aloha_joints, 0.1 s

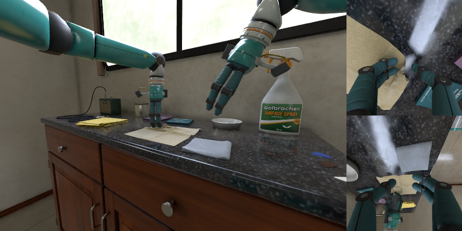R joints 112 29 -56 83 90 -82 -103, 508 139 919, -1 44 -90, -100 -1 0, 34, tips 0 -26 145, 12 25 147, -12 25 146. L joints 104 81 -75 80 -82 85 53, 580 394 837, 0 -1 -100, 86 51 0, 29, tips 0 24 145, 12 -22 146, -12 -22 146. Torso joints 359. Head 33 8. Camera 169 50 941, 83 54 -14, 55 -84 0
[1.816, 1.411, -1.314, 1.392, -1.430, 1.488, 0.932, 0.23, 0.000, 0.024, 0.145, 0.012, -0.022, 0.146, -0.012, -0.022, 0.146, 1.960, 0.505, -0.975, 1.450, 1.569, -1.431, -1.802, 0.27, 0.000, -0.026, 0.145, 0.012, 0.025, 0.147, -0.012, 0.025, 0.146, 0.359, 0.578, 0.139]

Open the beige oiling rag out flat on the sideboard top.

[1.812, 1.410, -1.316, 1.392, -1.433, 1.481, 0.934, 0.19, 0.000, 0.020, 0.145, 0.012, -0.019, 0.146, -0.012, -0.019, 0.146, 1.963, 0.502, -0.977, 1.445, 1.571, -1.433, -1.804, 0.27, 0.000, -0.026, 0.145, 0.012, 0.025, 0.147, -0.012, 0.024, 0.146, 0.359, 0.578, 0.139]
